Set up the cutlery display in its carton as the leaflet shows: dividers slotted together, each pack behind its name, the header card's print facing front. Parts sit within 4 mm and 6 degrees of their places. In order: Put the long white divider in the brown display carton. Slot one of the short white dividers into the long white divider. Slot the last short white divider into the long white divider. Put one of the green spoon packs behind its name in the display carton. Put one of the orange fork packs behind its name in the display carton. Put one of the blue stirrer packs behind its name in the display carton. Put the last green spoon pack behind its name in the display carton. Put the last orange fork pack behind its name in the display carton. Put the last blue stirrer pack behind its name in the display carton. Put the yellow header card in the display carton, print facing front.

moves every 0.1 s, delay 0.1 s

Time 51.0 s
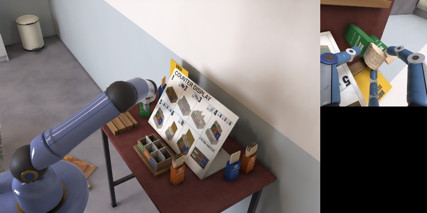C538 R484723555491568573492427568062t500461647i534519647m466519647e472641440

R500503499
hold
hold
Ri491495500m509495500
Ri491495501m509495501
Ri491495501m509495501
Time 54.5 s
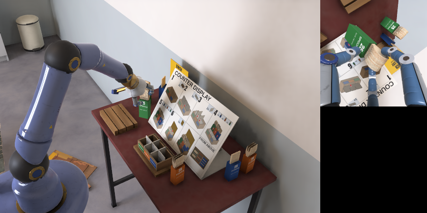C538 R484704534528578556530437572048t500461647i526511650m473511650e433608442

R512497475500518497500
R511498474501518497500
R510499473503518497500
R508500470504518497500
R506501466505517496500
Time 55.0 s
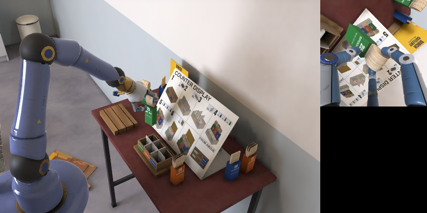C538 R490703520548574546548433557048t500461647i526511650m473511650e416605445

R502502463505516496500
R499503464505515496500
R498503473504511497500
R499503483502506498500
R500503491
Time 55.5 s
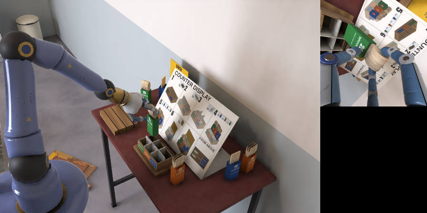C538 R491703504562568539557427537048t500461647i526511650m473511650e403605446

R500502497500501499500
R500500500
hold
R500500500
R500502501
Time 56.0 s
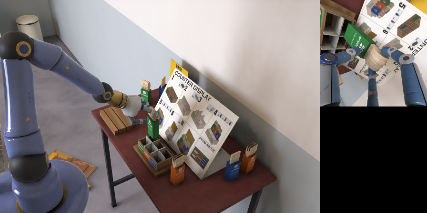C538 R491704501564567538557425534048t500461647i526511650m473511650e402605447

R500504501500499501500
R500505501500498501500
R501506501500498501500
R500507501
R500508500
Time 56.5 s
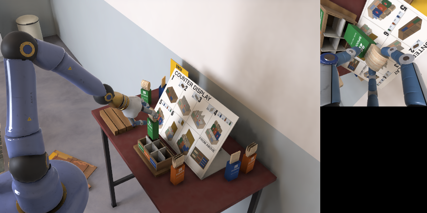C538 R491706501563567539557426535048t500461647i526511650m473511650e405605447

R499507497
R499506495
R499506495
R500507497
R500505500
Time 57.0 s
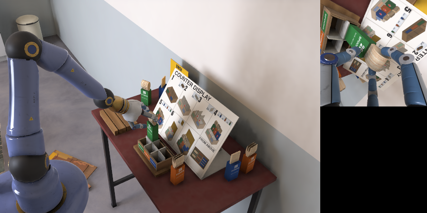C538 R491710500562567539557426536048t500461647i526511650m473511650e407606449

hold
hold
hold
R500510500
R500520500
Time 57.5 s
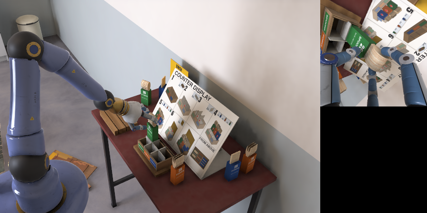C538 R491712500562567539557426536048t500461647i526511650m473511650e407606450

R501525500
R500523500
R499516499
R499509500
hold
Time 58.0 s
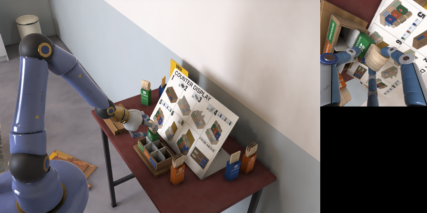C538 R491722500562567539557426536048t500461647i526511650m473511650e411612458

hold
hold
Ri506504500m496502500
Ri511506500m493504500
Rm491505500
R501500500i506503500m495503500
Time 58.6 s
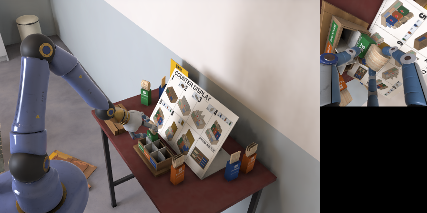C538 R491723500562567540557426536053t500461647i530514650m471513650e412612459

Ri499501499m500501499
Ri496500498m503501498
Ri496500498
Ri497501498m501502498
hold
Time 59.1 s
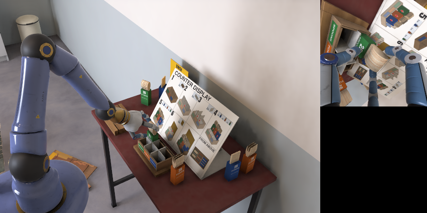C538 R491723500562567540557426536058t500461647i532517648m469516648e412612459

Rm500501499
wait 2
R500493500i503502500m497502500
R500487499
R500484498
R502485497499500501500
R508486490496500504500
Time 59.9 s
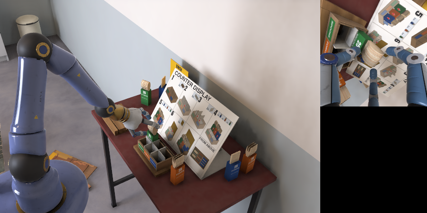C538 R491719500562567540557426536061t500461647i533519647m467519647e411610455

R515488481494499506500
R519490474493499508500
R520491472493499509500
R517492474493499508500
R515494476494499506500
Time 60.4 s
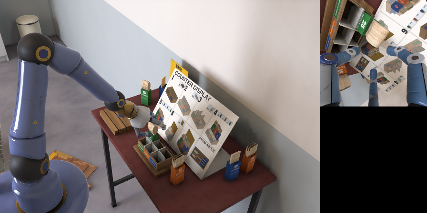C538 R497714491555576534563435542062t500461647i533520647m466519647e419604441

R512496478496499506500
R512496478496499506500
R513497474497499506500
R514498471497498505500
R516501466498498505500
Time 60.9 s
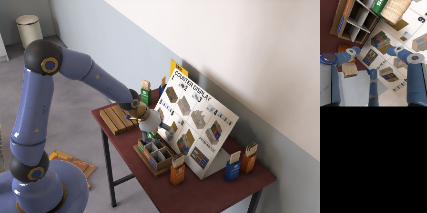C538 R505711477545585527569447550062t500461647i533520647m466519647e428602427

R517505463499497505500
R518509461
R518512462501498502500
R513512471
R509510481501499501500
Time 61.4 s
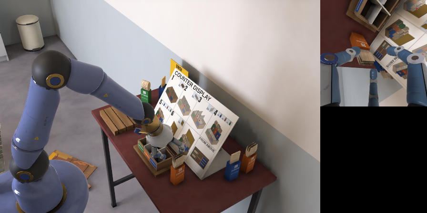C538 R513715458538588527570453554062t500461647i533520647m466519647e437604414

R503506492
R501502497
hold
hold
R501503499
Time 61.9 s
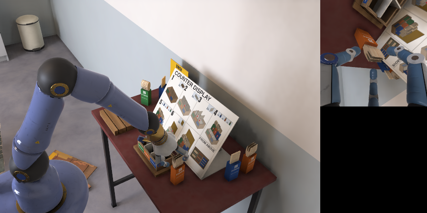C538 R515717453537588528570453554062t500461647i533520647m466519647e440605410

R501507499500499500500
R501511500
R501513500
R500512500
R500509499
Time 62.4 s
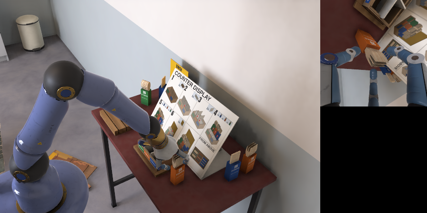C538 R516721453537588529569453555062t500461647i533520647m466519647e443607410

R500505499
hold
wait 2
Ri491495501m509495501
Ri493496502m507496502
Ri493496502m507496502
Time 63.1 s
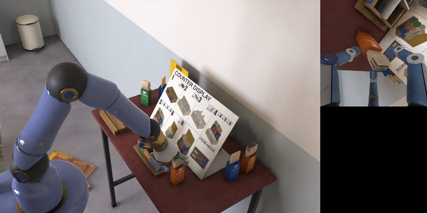C538 R516724453537588529570453555061t500461647i533519647m466519647e445608410

Ri493495502m507496502
Ri491495501m509495501
Ri490494499m510494499
Ri488493497m512493498
Ri489494497m512494497
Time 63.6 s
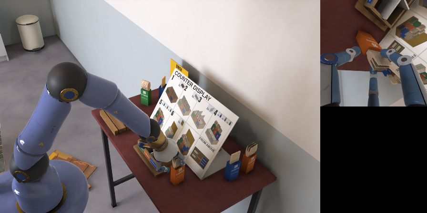C538 R516724453537588529570453555043t500461647i521512650m478512650e445608410

Ri488493496m513494496
Ri487494496m513495495
Ri487496496
Rm513497496
hold
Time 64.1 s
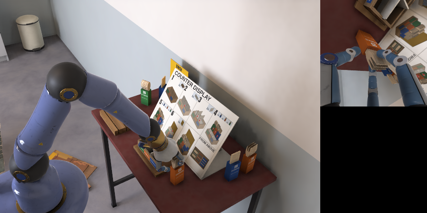C538 R516724453537588529569453554033t500461647i516506650m483507649e445608410

R500497500
R500493500
R500486501
R500481500
R500483500
R500488500
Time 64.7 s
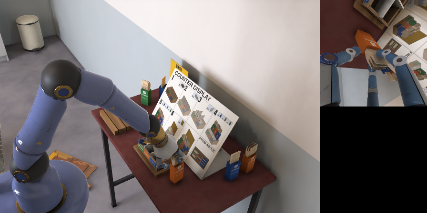C538 R516719453537588529570453554033t500461647i516506650m483506650e441606410

R501494500
hold
R500500500
hold
R499499501500499500500
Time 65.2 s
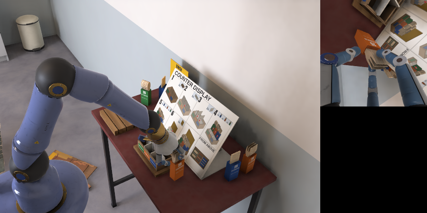C538 R516715453537588529570453554033t500461647i516506650m483506650e439605410

R500496502500497500500
R500493505500495501500
R499489509500489501500
R499486512500484502500
R499484514500479502500
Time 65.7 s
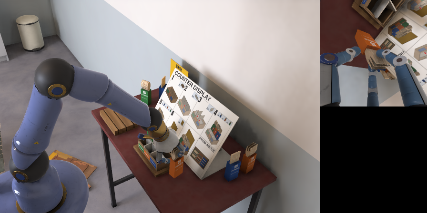C538 R516714455535589530567454559033t500461647i516506650m483506650e439605408

R499484515500476502500
R498485516501475502500
R498487516502475501500
R497489515502475501500
R497490515503475501500
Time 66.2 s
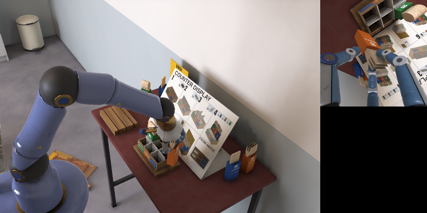C538 R514706463517590541540456580033t500461647i516506650m483506650e444607403

R496492516504475501500
R496494516504475500500
R495496517505475500500
R494498517506475500500
R494500517507475500500
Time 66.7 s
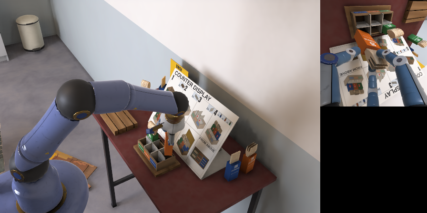C538 R512701471496588548501452588033t500461647i516506650m483506650e454614399

R494502517507476500500
R494504516507479500500
R494505514506482500500
R495505510505487500500
R497504507503492500500
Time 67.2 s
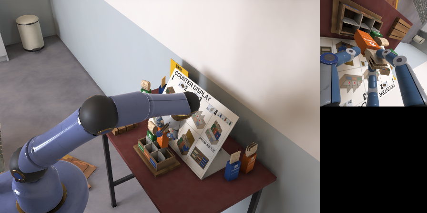C538 R507703480473581552464442573033t500461647i516505650m483506650e465625398

R499502503502497500500
hold
hold
hold
R499502502500500501500
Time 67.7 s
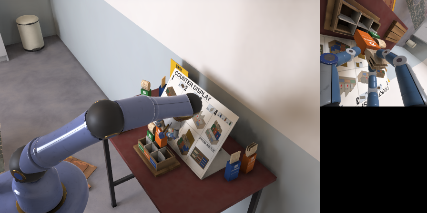C538 R507704482470580552459440568033t500461647i516505650m483506650e468628398

R498504503
R498505504500500501500
R498506503501500501500
R499506502
R500506500
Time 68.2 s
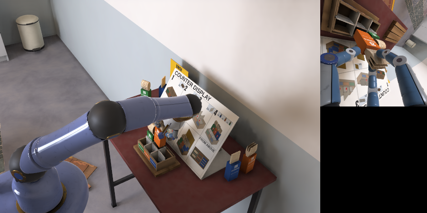C538 R506706484468579553460439568033t500461647i516505650m483506650e469629399

R501504498
R502502497
R501502497499500500500
R499502500497500499500
R496503504495500498500
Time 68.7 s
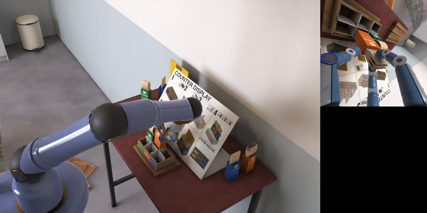C538 R506708483468579553460439568033t500461647i516505650m483506650e470630399

R493503506494500497500
R492503508493500496500
R493503508493500495500
R496502506
R499500503498500499500
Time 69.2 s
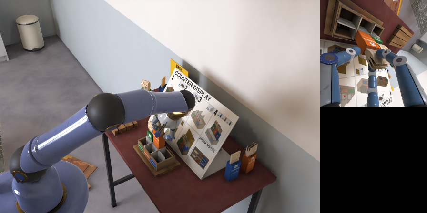C538 R503710486473586544457449574033t500461647i516505650m483506650e467626405

R500500500
hold
hold
R500506500
R499516501500500499500
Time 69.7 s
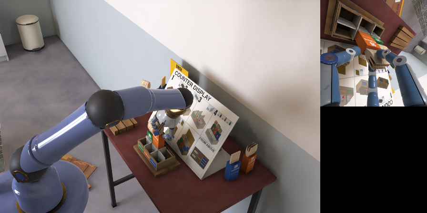C538 R503710486474587542457450575033t500461647i516505650m483506650e467625406

R499524501
R499526501499500499500
R500521500
R500512500
R500505500
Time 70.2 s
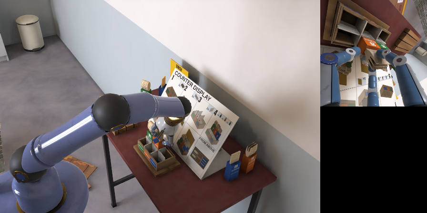C538 R503721487474587541456451575033t500461647i516505650m483506650e470629407

hold
hold
Ri492499497m508499497
Ri506503500m494503500
Ri509505500m491505500
Ri509506500m491506500
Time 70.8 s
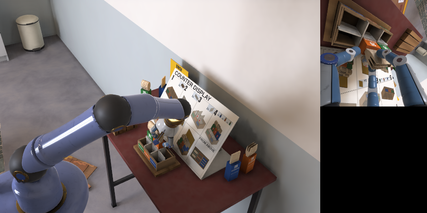C538 R503722487475587541456451575033t500461647i517505650m483506650e471630407

Ri504504500m496504500
Ri499502498m501502498
Ri497501498m503501498
Ri497501498m503500498
hold
Rm501501499
Ri500500499m500501499
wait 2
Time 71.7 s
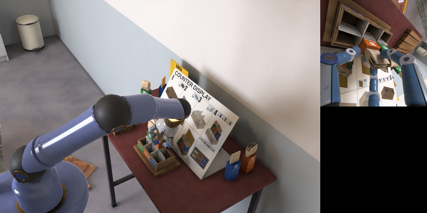C538 R503722487475587541456451575042t500461647i521512647m479512647e471630407

R500494500t500503500
R500489500t500508500
R500485499t500512500
R502484498t500506500m501499500
R508485495501500497500t500505498i491495496m509495496
R515487491501501494500t500502500i501500500m499500500
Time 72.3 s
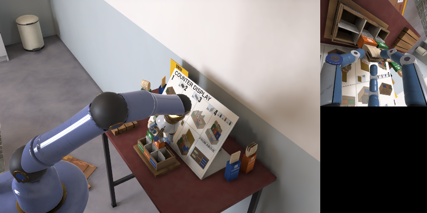C538 R503718487475587542456451576036t500470647i521512646m479512647e469627407

R525487485501503490500t500504499i497498499m503498499
R533486480500504487500t500510497i491495496m509495496e491491487
R539486476501504483500t500500501i503502501m497502501e490490486
R542487475501505481500t500499502e487489488
R544489475501506478500
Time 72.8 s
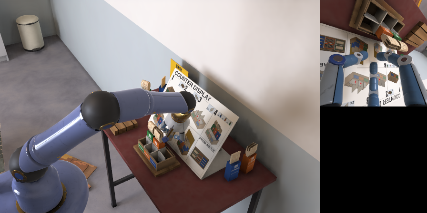C538 R518710478494590544451459577019t500479644i513508643m486508644e464623402

R545490476501506477500
R545491477501506476500
R546493479501507476500
R548496480501507476500
R548499482501507477500
